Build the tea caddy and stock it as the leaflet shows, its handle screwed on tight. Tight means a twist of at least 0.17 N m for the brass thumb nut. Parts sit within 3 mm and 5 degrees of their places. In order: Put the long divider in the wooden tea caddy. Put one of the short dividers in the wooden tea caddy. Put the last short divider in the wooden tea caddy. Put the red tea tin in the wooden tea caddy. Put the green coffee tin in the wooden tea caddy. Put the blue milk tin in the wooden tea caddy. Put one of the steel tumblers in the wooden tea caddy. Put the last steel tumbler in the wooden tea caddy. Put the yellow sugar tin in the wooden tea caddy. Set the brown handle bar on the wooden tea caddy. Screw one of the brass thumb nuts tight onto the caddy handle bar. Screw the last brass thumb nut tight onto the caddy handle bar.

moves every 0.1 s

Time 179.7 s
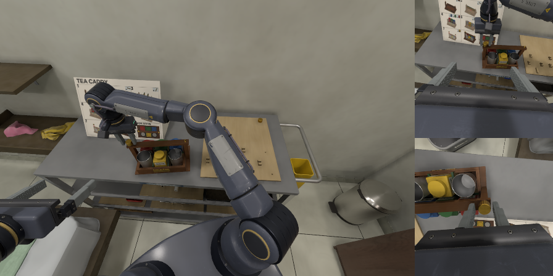C551 R419638356500600500402500482036e495588339 L416595293500553585600500500110e468549185

R501499500500445500500
R501499499500448500500
R501499499500468500500
R501500499500488500500
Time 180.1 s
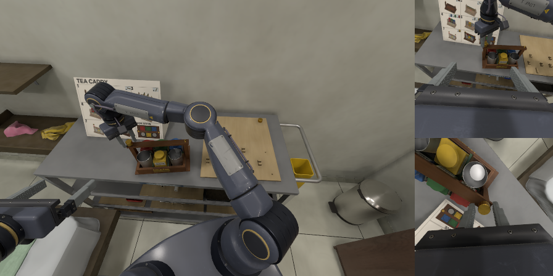C551 R419638356500600500429500430036e494589339 L416595293500553585600500500110e468549185

hold
hold
hold
R501500499500500500486
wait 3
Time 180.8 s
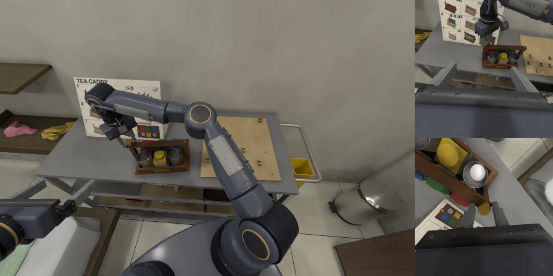C551 R419638356500600500429500429035e494589339 L416595293500553585600500500110e468549185

hold
R501499500
R501499500500504500500
R501499500501523500495
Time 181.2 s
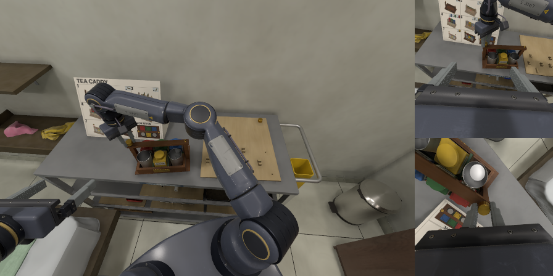C551 R419638356500600500429500430025e494589339 L416595293500553585600500500110e468549185

R501499500501543500500
R501499500500553500500
R501499500500555500500
R502499500501554500500
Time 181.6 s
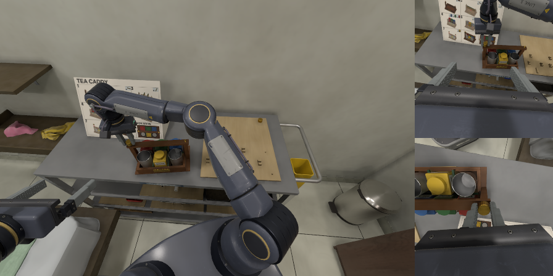C551 R418638356500600500400500495025e494588339 L416595293500553585600500500110e467549186

R502499500501554500500
R502499500500554500500
R503499500500556500500
R503499500500554500500
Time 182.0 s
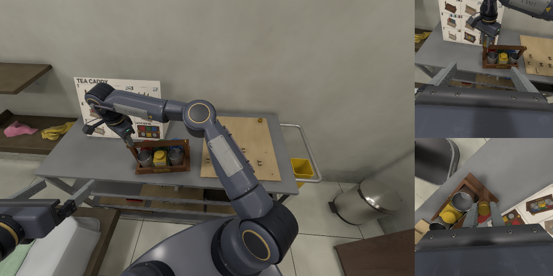C551 R418638356500600500427500568025e495586338 L416595293500553585600500500110e468549185

R503499500500555499500
R503499500500555499500
R503499499500554499500
R503499499500555500500
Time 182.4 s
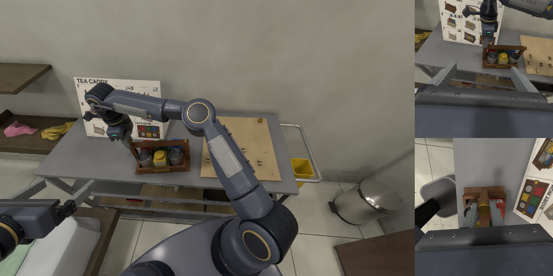C551 R418638356500600500499500600025e495585337 L416595293500553585600500500110e468549185

R504499499500554500500
R504499499500555499500
R503499499500554499500
R503499499500554499500
